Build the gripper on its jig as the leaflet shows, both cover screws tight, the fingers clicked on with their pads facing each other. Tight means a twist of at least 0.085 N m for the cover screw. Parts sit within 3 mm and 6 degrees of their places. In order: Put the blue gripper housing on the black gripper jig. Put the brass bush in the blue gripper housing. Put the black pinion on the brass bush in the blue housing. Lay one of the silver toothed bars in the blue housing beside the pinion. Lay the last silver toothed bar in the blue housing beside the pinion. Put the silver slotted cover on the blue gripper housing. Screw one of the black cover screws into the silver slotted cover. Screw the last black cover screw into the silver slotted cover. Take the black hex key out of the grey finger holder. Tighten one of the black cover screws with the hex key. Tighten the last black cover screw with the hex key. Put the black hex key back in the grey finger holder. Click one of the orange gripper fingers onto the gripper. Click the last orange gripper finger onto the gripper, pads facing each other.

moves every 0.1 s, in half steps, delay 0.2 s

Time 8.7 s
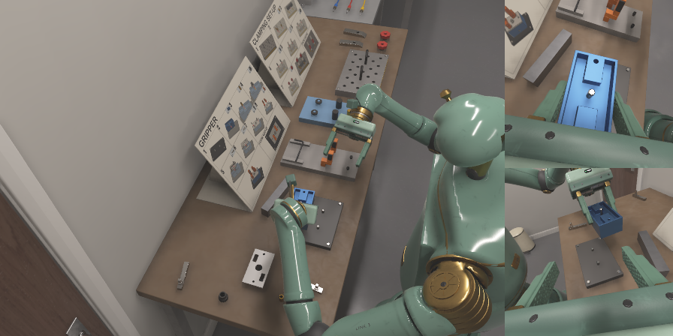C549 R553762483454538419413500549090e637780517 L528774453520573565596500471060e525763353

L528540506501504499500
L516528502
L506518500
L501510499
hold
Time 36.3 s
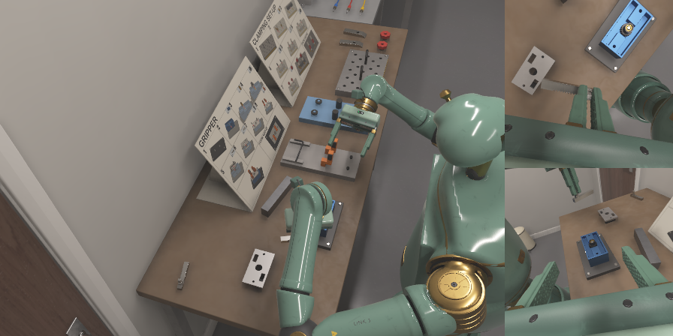C549 R557759489454538419413500549090e641778520 L522761428497597525599499517007e513736348

L511498591503434503500e499454593
L532500584503432503500e505452593
L548504574501432501500e514452596
L553518568501434501500e522458596
L549538564501438501500e529474589
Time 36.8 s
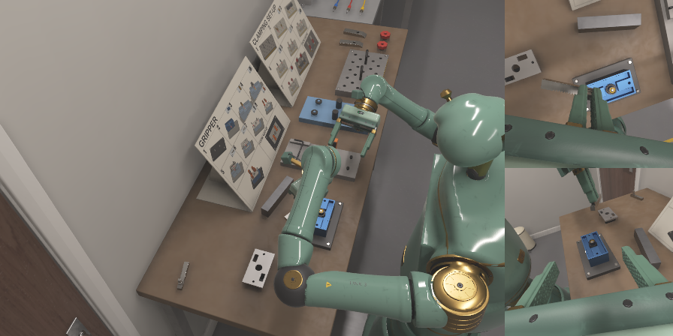C549 R557759489454538419413500549090e641778520 L526762451482597518570500571007e514724375

L535554550501448501500e529490572
L518560533501464501500e521500547
L506556517501480499500e511510523
L500542508501490499500
L500526503500494500500
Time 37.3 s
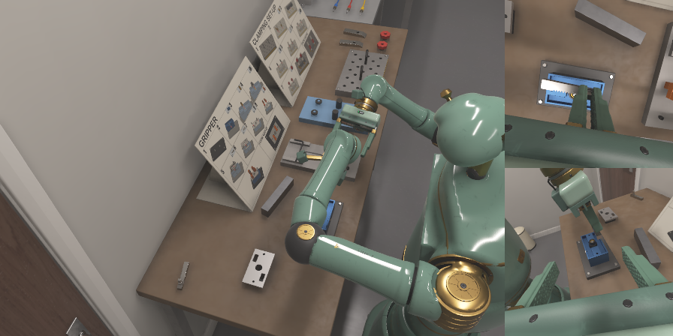C549 R557759489454538419413500549090e641778520 L534775463476597509536500593007e521721391

L501516501
L501508501500500500500
L501504499
hold
hold
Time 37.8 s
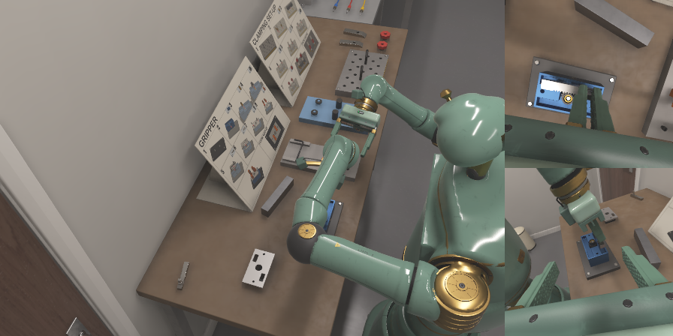C549 R557759489454538419413500549090e641777520 L534779464476597509533500594007e521724392

L500498500
L500502500
L500506500497502500500
L501510499497504500500
L501512499
L500512500e500496500
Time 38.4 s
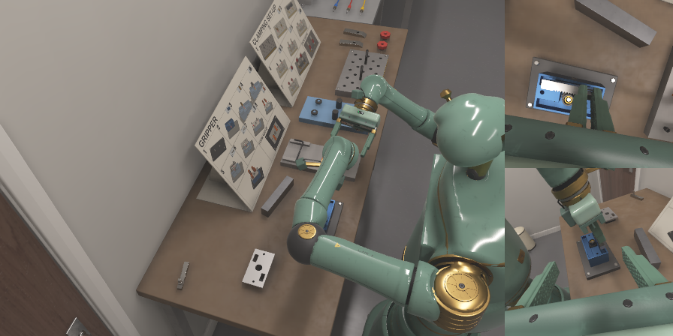C549 R557759489454538419413500549090e641777520 L534781464476597508535501594007e521724392

L500510500e500490503
L500506500e500492503
hold
hold
L501502499
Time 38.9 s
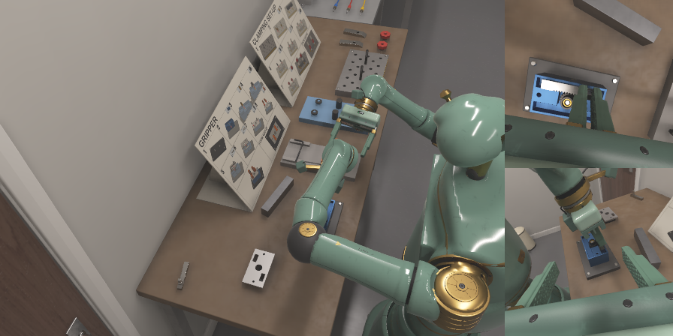C549 R557759489454538419413500549090e641778520 L534784464476597508535501594007e521724392

L501508499
L501510499
L500508500
hold
hold
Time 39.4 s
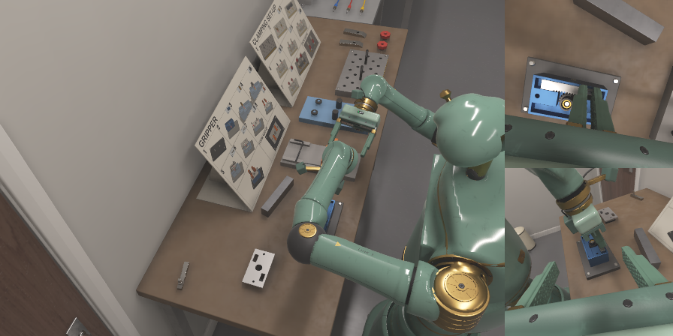C549 R557759489454538419413500549090e641778520 L534785464476597508535501594007e521725392

hold
L501504499500500500515
L501504499500500500512
hold
hold
L500488500
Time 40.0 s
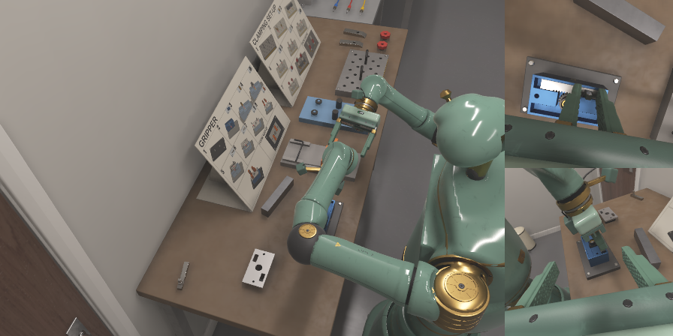C549 R557759489454538419413500549090e641778520 L534786464476597508535501594022e521725392

L500468500500500500507
L483460491
L452466477500498503500
L422480467500498503540
L403490464501498504540
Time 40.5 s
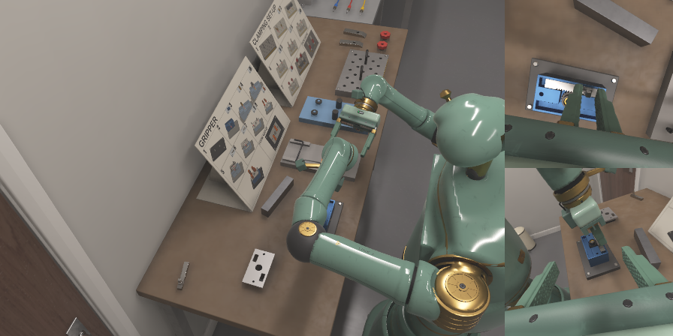C549 R557759489454537419413500549090e641778520 L531780463476597508535501594019e520720389

L394498464503498506531
L391498464503496506500
L391498464503496506500
L391498464503496506500
L393498463501498507500
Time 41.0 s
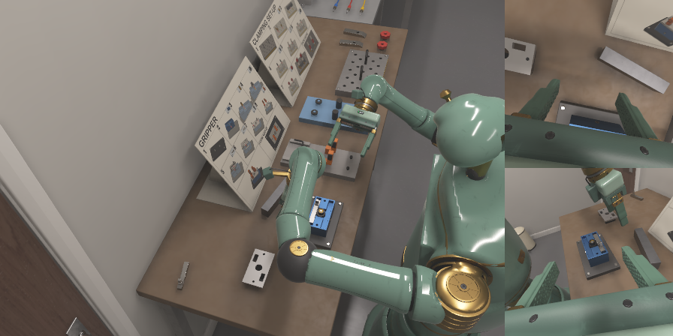C549 R557759489454538419413500549090e641778520 L504778453472595509532501595080e514719376

L394498458501498507500
L398498454501496507500
L398498451503496506500
L401496446504496507500
L406498439503496509500
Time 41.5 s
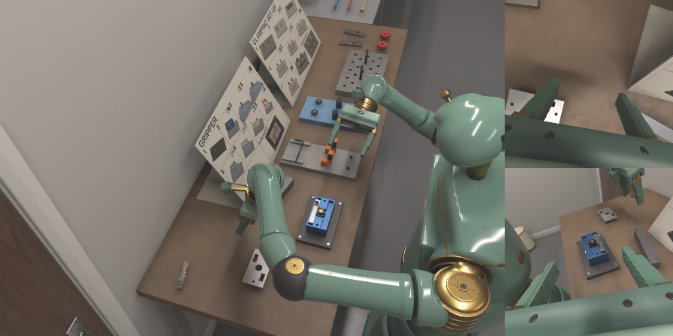C549 R557759489454538419413500549090e641778520 L476778443467594509529501596080e513721367

L410498432501496510500
L414498425503496509500
L420498422503494509500
L423498419503494509500
L428502425503496509500
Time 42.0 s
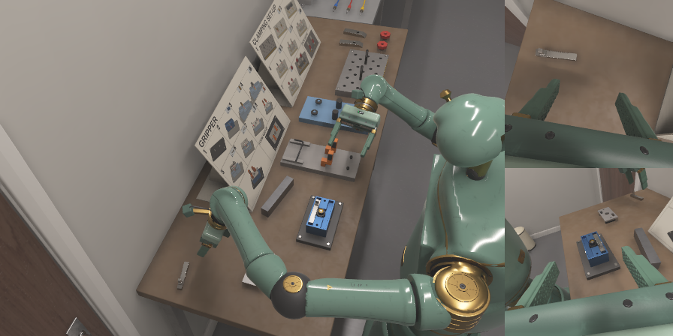C549 R557759489454538419413500549090e641778520 L451778425460591511526500597080e512722358

L437512439501498507500
L451522459500498506500
L470524479
L486520491
L496516499501500501500
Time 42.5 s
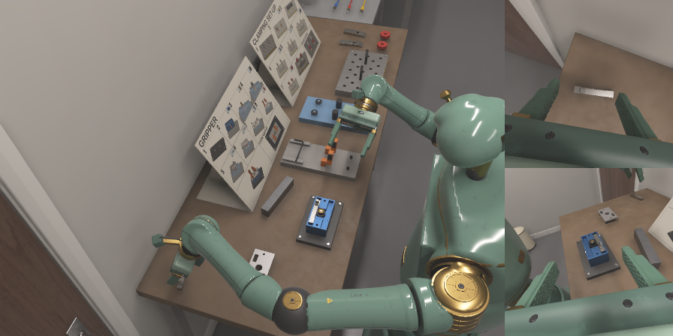C549 R557759489454538419413500549090e641778520 L434781409455589510523500597080e512726355

L500508500
hold
hold
L504516501500494500460
L507532501500490500460
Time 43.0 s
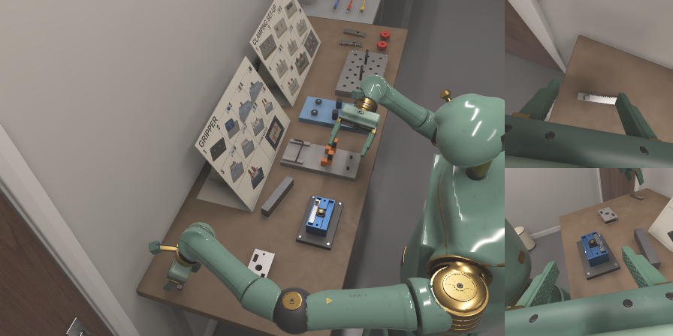C549 R557759489454538419413500549090e641778520 L433784409454588511523500597080e512727355

L508538503500490500460
L506534503500494500485
L503528500
L501522499
L500514500
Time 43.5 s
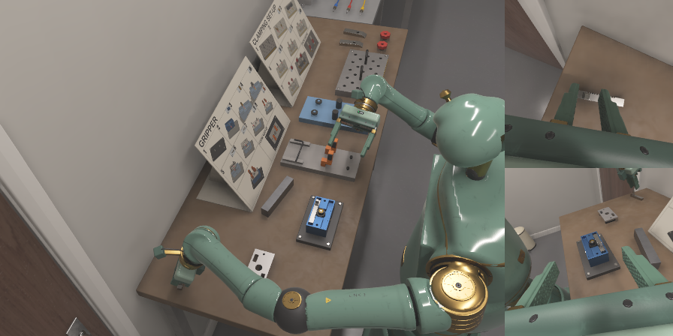C549 R557759489454538419413500549090e641778520 L434792409454588508516500599029e513732357

L500510500
hold
hold
hold
L501498499500500500471
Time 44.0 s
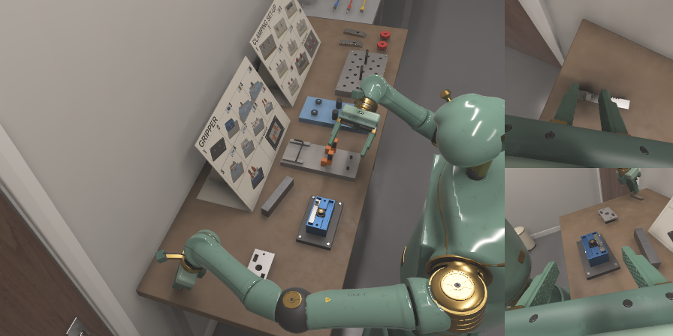C549 R557759489454538419413500549090e641778520 L434795409454588508516500599029e513733358

hold
hold
hold
L503486500
L504464501
L508436503
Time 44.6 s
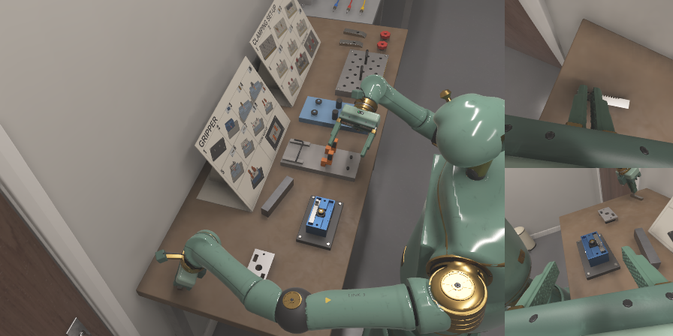C549 R557759489454538419413500549090e641778520 L434794409454588508517500599007e513733357

L513410504
L521398507500502500500
L530396510
L545406517500504500500
L568424526
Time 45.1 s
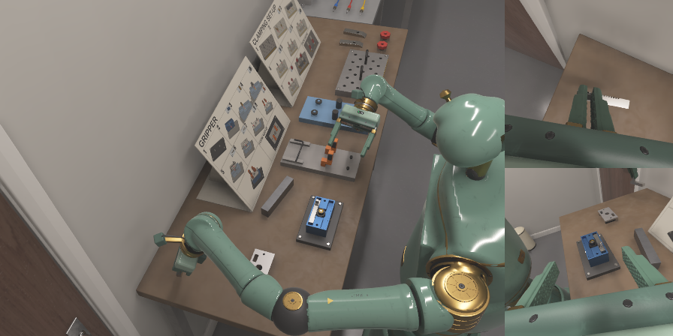C549 R557759489454538419413500549090e641778520 L438772411454588508517500598007e512720352

L586450533500504500500
L596476537501504499500
L600492539500504497500
L604498540500504497500
L604498540499506499500
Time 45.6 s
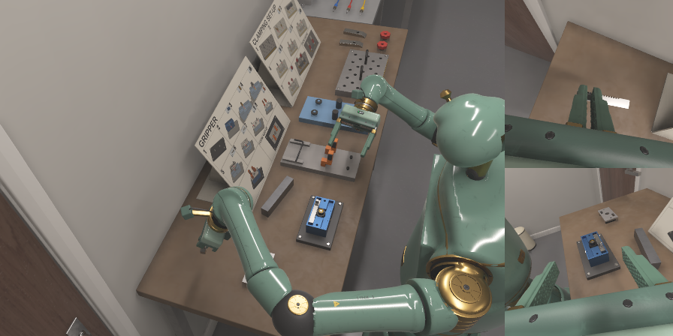C549 R557759489454538419413500549090e641778520 L461761419454588510521500598007e512712346

L603498539500506500500
L604500540501504499500
L602502540500504497500
L606500542499504499500
L606500542500504500500
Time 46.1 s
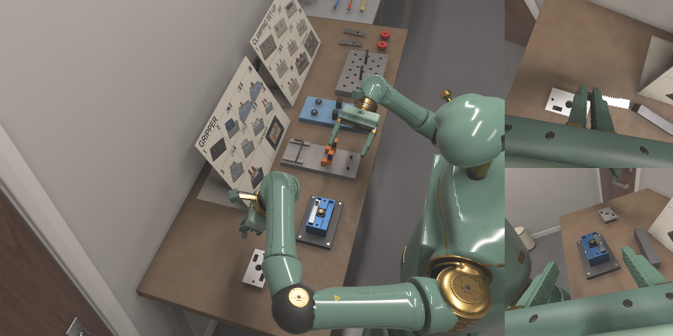C549 R557759489454538419413500549090e641778520 L488761429454588512526500597007e512709350

L604500540501506499500e501498550
L603500539e504496558
L606500539499504499500e507492567
L604502540500506500500
L600514539e517494576
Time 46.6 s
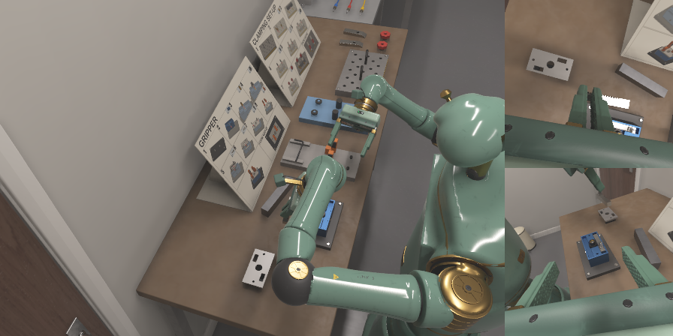C549 R557759489454538419413500549090e641777520 L516761439455588514529500596007e513707365

L595534536501504499500e521496578
L573550529499504499500e518502564
L545562517499504499500e514514545
L524558507e508518528
L514544503501502499500e507506518
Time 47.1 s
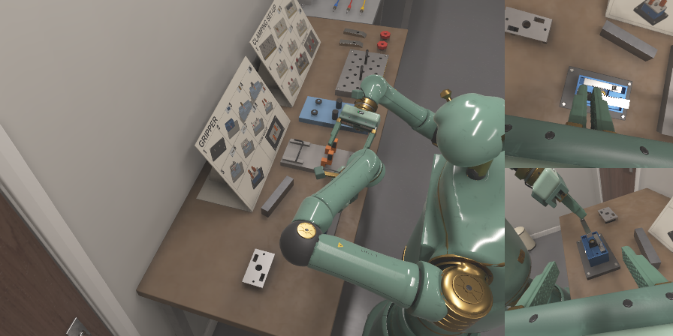C549 R557759489454538419413500549090e641777520 L537771448455588515533501594007e518707384

L507526501e506500511
L503514500e503504506
L500508500e499502499
hold
hold
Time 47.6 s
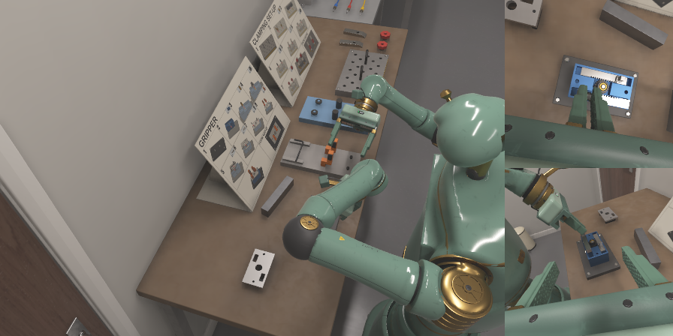C549 R557759489454538419413500549090e641778520 L538778448456588516533500594007e519709386

L501500499
hold
hold
L500504497
L500510497503502500500
L499512499
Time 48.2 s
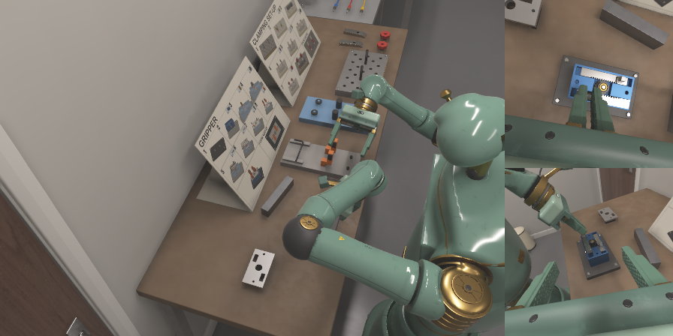C549 R557759489454538419413500549090e641777520 L538779448456588516534500594007e519709386

L500510500
L500508500
L500508500
L501506499
hold
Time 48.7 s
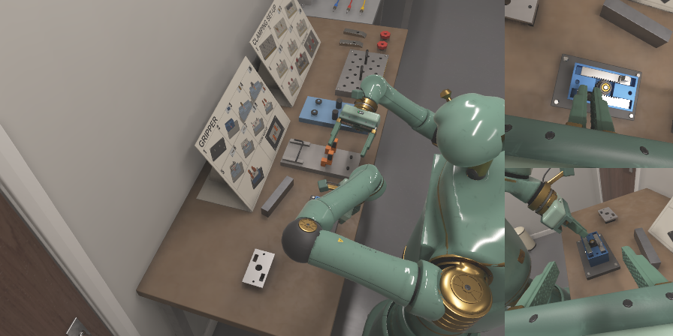C549 R557759489454538419413500549090e641777520 L538782448456588517534499594007e518711386

hold
hold
L500502500
L500508500e503496506
L500510500e504492507
L501506499e503492503
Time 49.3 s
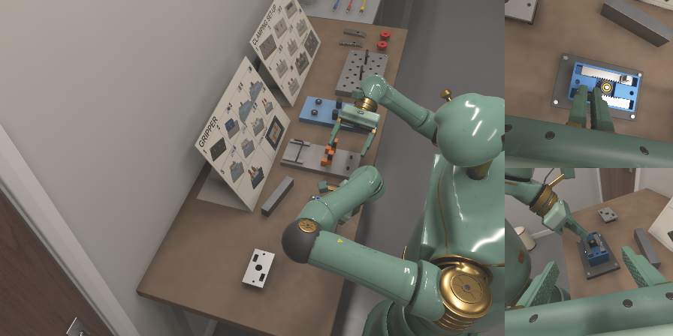C549 R557759489454538419413500549090e641778520 L538784448456588517534499594007e519711386

L501504499e501496501
hold
hold
hold
L501504499499500499514
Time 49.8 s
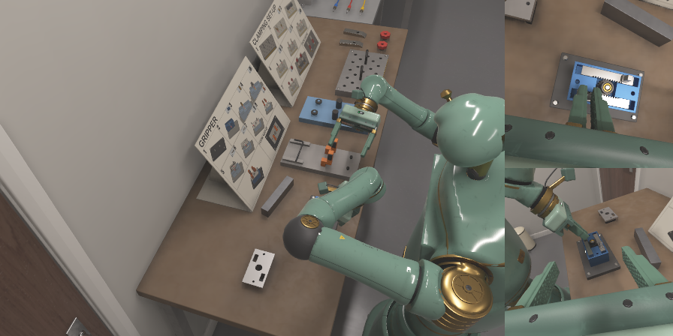C549 R557759489454538419413500549090e641778520 L538784448456588517534499594007e519710387

L501504499499500499512
hold
hold
hold
hold
hold
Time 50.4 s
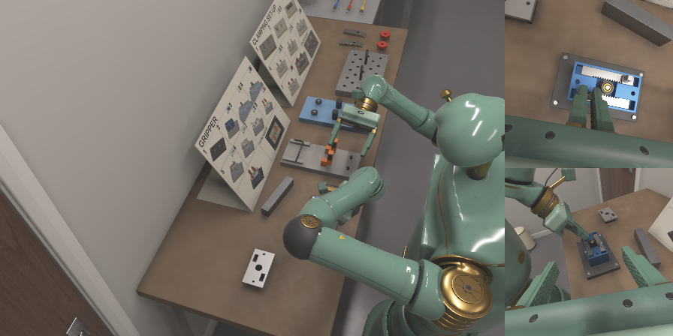C549 R557759489454538419413500549090e641778520 L538784448456588516534499594019e519710387

hold
L501496501
L500480500
R499500499500500500514 L501458499501502501500
R487504484501498499500 L500436494501508504500
R472508466506498497500e466508497 L496420490503516509540
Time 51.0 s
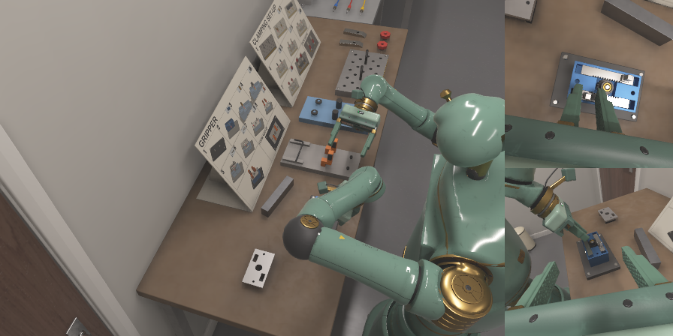C549 R557759489454538419413500549090e641778520 L538782448456588517534499594019e519707386

R454514445509498497500e446510494 L490406484506524511540
R440516430510496496500e432508494 L482402479507532513540
R434518425511496494500e421504491 L461414471510540518530
R433518423511496494500e417502487 L441434466514550523500
R433518423511496494500e415500483 L432462463518552521500
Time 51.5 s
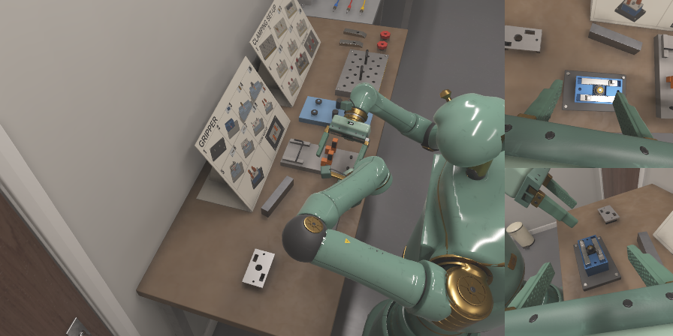C549 R545762476459544420411500546104e625779518 L535759445453583531554499584087e518692369

R431518422511496494500e414498475 L438482460520552520500
R433518423511496494500e414494470 L456494456521550519500
R433518423511496494500e414490464 L478494452524552516500
R433518423513496496500e415488460 L500496446525552511500
R433520423513496496500e420484456 L516496445524550510500
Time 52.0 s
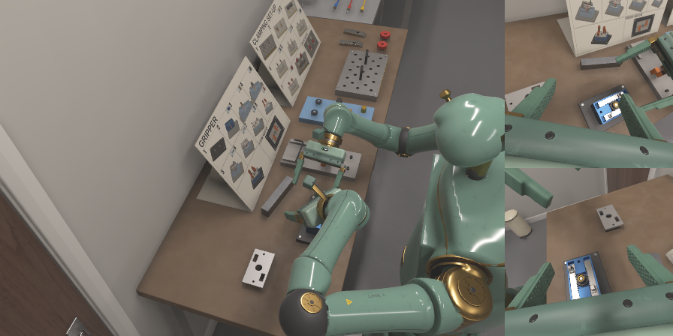C549 R527768456465555424409501542104e602778512 L521751434463566566587500549089e518703327

R434520425513496496500e424480451 L526496449523546506500
R434518425513498496500e424476446 L531496455520542503500
R434518425511498494500e428474444 L528496463518532502500
R434518427510496496500e432468440 L524496470514524500500
R434520427511496497500e435460443 L517500475510520499500e527506473
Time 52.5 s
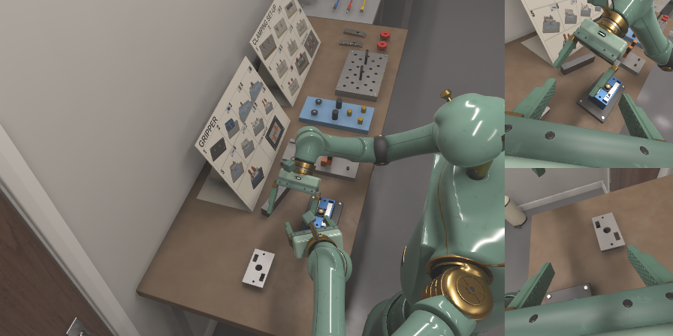C549 R509773435471565429407500538104e581772498 L526750421492548588600500509089e534710301

R437524428511496497500e438454446 L514502477510520499500e524530473
R447534440509498497500 L513506476510520499500
R461540457507498499500 L511508475510520499500
R479538476 L507512476508516500500
R490530487503500500500 L504514479506512500500
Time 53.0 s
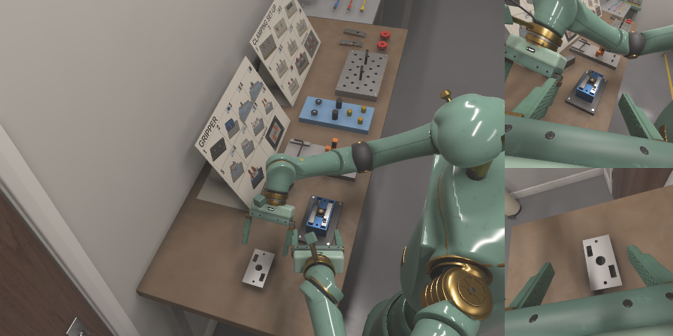C549 R493781417477572435406501534104e567763484 L529750414508538592600500492089e541717293

R497522494 L502514484503508500500
R499514499 L500510492503504500500
hold
L501500499
R500498500
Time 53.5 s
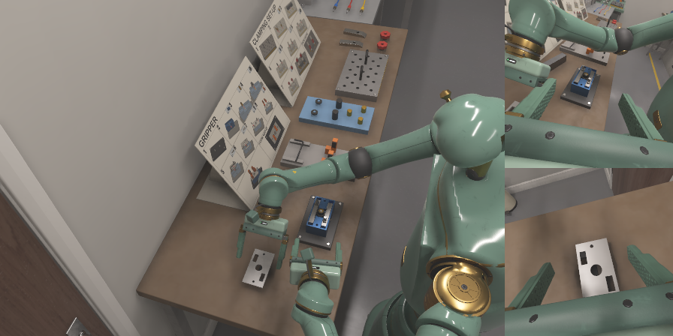C549 R491787415477573436406500533104e567763481 L530754409515534593599500484089e544721291

hold
R500502500500500500474
R497518503
R496534504
R496538504
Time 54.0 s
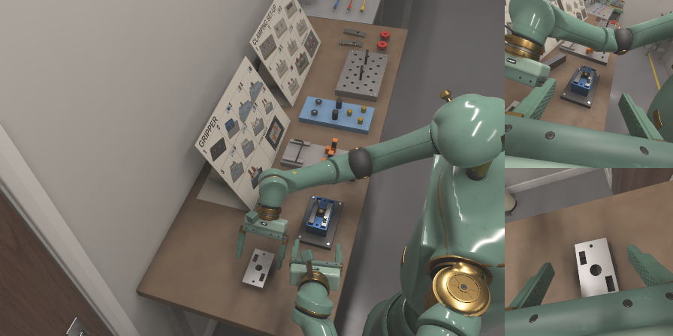C549 R491788415477573436406500533084e567763481 L530754409515534593599500484089e544721291

R500532503
R501522501
R501514501
R500506500
hold
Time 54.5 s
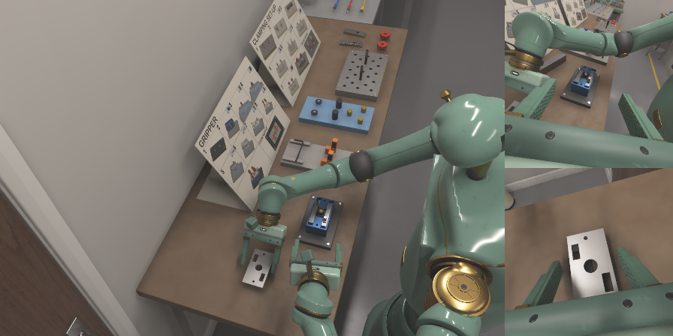C549 R490796416477573436406500533078e568766480 L530754409515534593599500484089e544721291

hold
R500498500500498500460
R500500500500498500460
R501500499500500500460
hold
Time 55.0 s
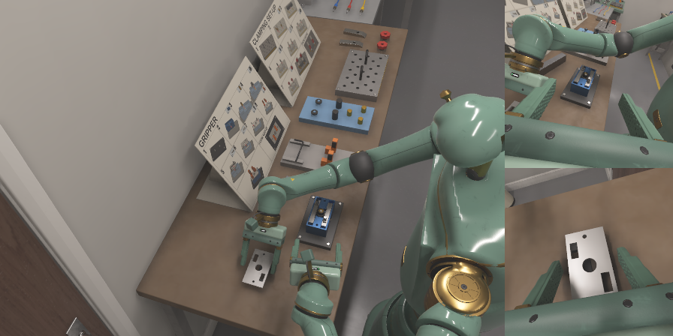C549 R490797416478573436405500532078e568765480 L530754409515534593599500484089e544721291

R501498501
R501498501500500500460
R500498500499500501490
R500498500499500501490
R501496501500500500490
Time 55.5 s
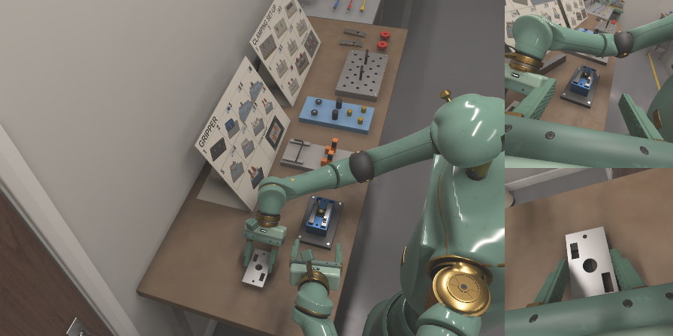C549 R490797416478573436406500533059e568766480 L530754409515534593599500484089e544721291

R504476501
R506450503e496490507
R510422507
R513402510
R524396519
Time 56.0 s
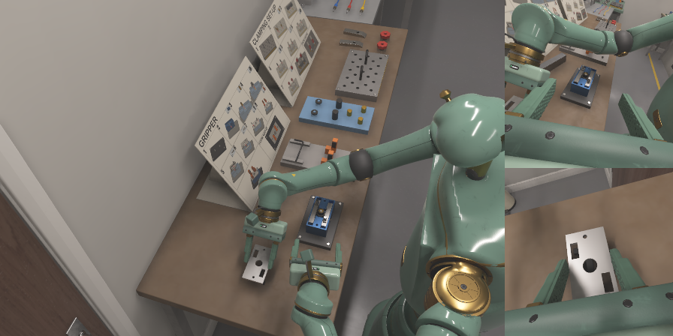C549 R491787416477573436406500533059e567763482 L530754409515534593599500484089e544721291

R537400528
R556422543e511490554
R572446556e529508564
R582470566500500500500e545520571
R586490570
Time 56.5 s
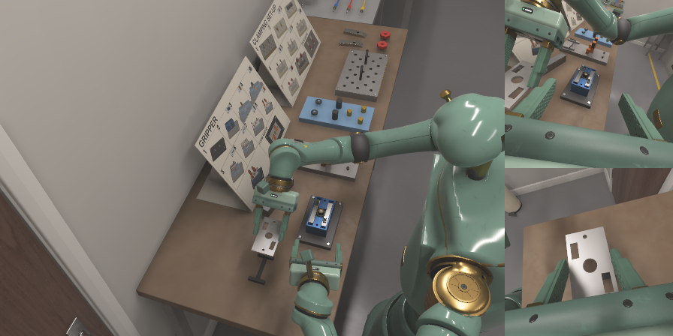C549 R503764426477573436406499534059e569759496 L530754409515534593599500484089e544721291

R590500571
R590502571
R590510571e579522563
R583520567
R566542553500500497500
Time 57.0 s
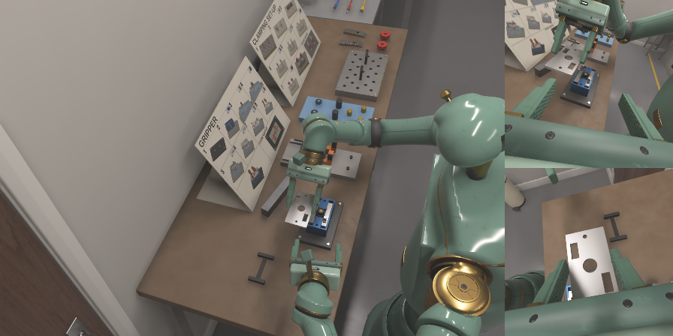C549 R526764445476573436406499534059e587765515 L530754409515534593599500484089e544721291

R546558536
R527554519
R513538510 L500500500
R506524506
R503516503
